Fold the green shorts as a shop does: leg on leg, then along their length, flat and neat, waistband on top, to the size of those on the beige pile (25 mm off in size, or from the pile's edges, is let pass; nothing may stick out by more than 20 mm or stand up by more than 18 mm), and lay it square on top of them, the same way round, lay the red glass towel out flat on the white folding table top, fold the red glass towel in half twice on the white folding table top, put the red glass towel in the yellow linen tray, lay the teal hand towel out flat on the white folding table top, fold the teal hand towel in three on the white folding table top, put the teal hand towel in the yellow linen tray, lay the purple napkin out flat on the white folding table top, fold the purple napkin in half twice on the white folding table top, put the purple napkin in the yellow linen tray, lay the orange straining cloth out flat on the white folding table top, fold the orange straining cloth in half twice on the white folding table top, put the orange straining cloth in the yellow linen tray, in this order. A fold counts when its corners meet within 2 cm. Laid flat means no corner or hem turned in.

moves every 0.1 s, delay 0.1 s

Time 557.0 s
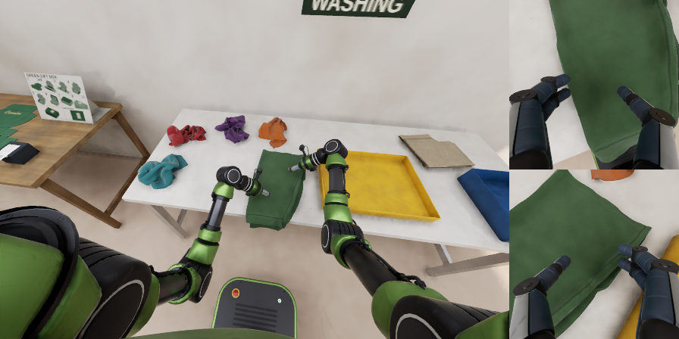C552 R560674391479582553586489551069t500456646i512542646m488542646e569637286 L509676358526585546583505444069t500543645i512458647m488458647e454654263 E508552

R498499493500503501500t500502500i500498500m500498500 L503499506
R495499487499507503500t500506499i500495500m500495500 L506500514501501500500
R493500478498511505500t500503500i500496500m500496500 L510500524502502501500
R491500473498515507500t500508500i500492500m500492500 L512501529503502501500
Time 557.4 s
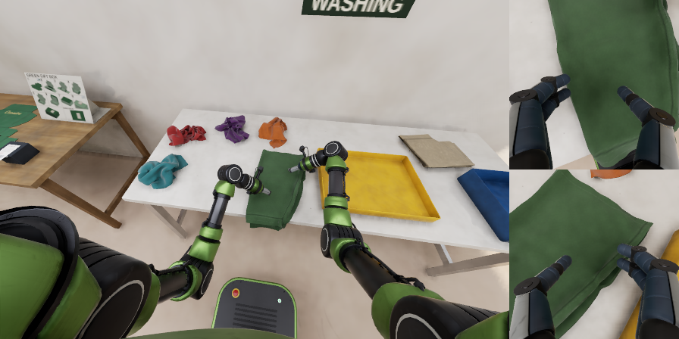C552 R559674389480582554588491546064t500459645i512540646m488540646e569638284 L510676361527584547582505444069t500543645i512458647m488458647e455653265 E508552

R491501470498517508500t500505500i500495500m500495500 L512502530503502501500
R491501469498517508500t500509500i500492500m500492500 L511504526503502501500
R492502470498517508500t500503500i500498500m500498500 L509505521503503501500
R493504471498517508500t500511498i500491499m500491499 L507507516
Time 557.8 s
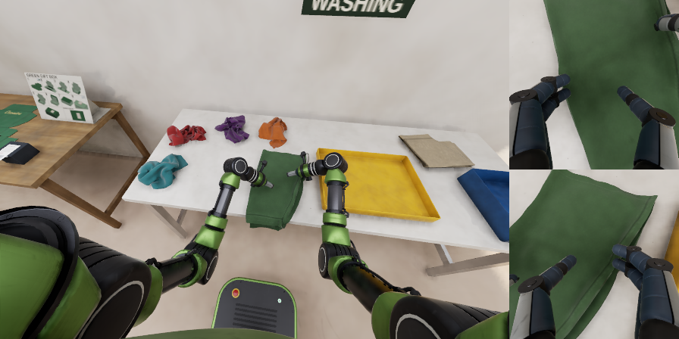C552 R556674379484582555596501528050t500467645i512533646m488533646e566646271 L514678371527583549581508442069t500543645i512458647m488458647e458651274 E508552

R494510472498515507500t500505500i500495500m500495500 L504512510502502501500
R495516473498512506500t500505500 L502517505502502500500
R496521478499508503500t500503501i500496501m500496501 L500519502
R498521484i500496500m500496500 L499518500
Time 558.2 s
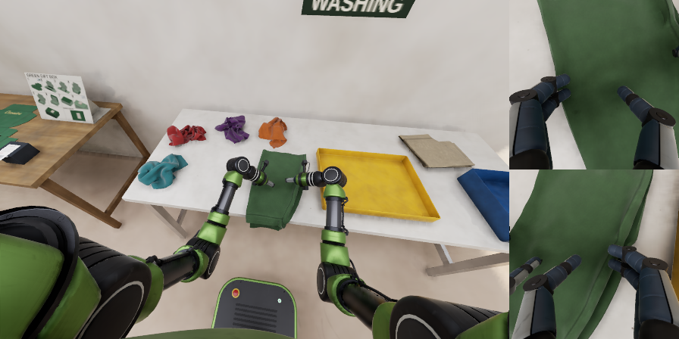C552 R554678369487582556599509511038t500473645i512528646m488528646e563651258 L516682375528582550579510440069t500543645i512458647m488458647e459650277 E508552

R499515492t500503500i500495500m500495500 L499512500
R500508496t500511497i500491498m500491498 L500506499
Rt500501500i500498500m500498500
L500500499
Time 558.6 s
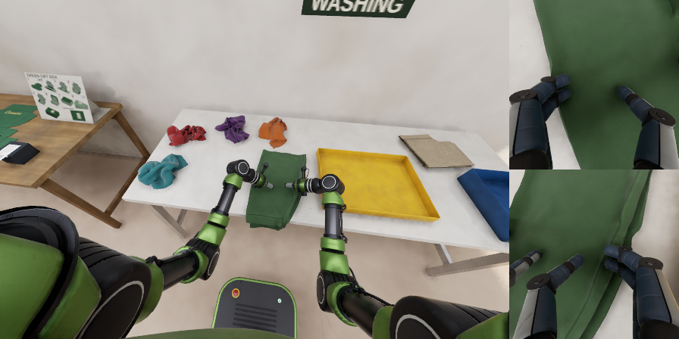C552 R554683367488582556599509508025t500480644i512521646m488521646e562653253 L516686375528582550579510439069t500543645i512458647m488458647e459650277 E508552

hold
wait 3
L500500499
L500502499
L500503499
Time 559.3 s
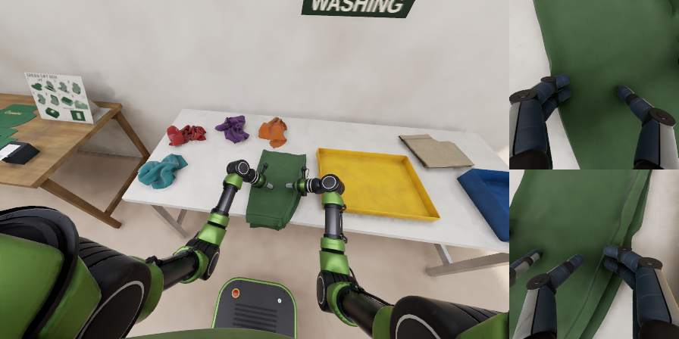C552 R554683367488582556599509509029t500476645i512522646m488522646e562653253 L516687375528582550579510439069t500543645i512458647m488458647e459650277 E508552

L500504499
L499505499
L499505499
L499505499
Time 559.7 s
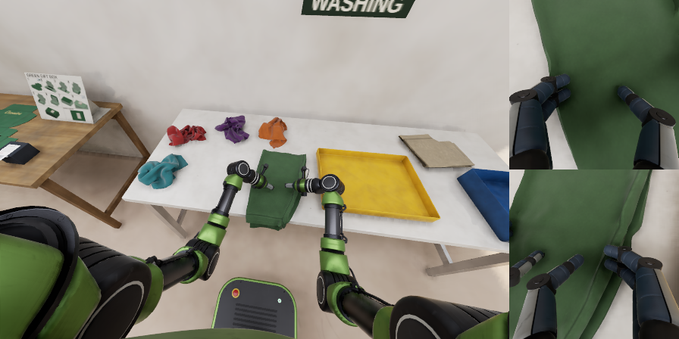C552 R554683367488582556599509509029t500476645i512522646m488522646e562653253 L516688375528582550579510439069t500543645i512458647m488458647e459650276 E508552

L500505499
L500506499
L500499499
hold
